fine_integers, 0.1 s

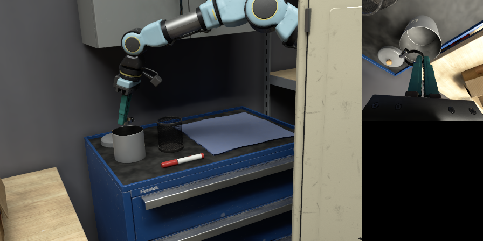R 908 -112 125, 29 0 -96, -1 100 0, 3. Camera 339 890 471, 34 -89 -30, -94 -34 -6
90787,-11179,12472,-90,28490,-53,304

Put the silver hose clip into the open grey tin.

90764,-11211,11922,-86,28479,-46,0
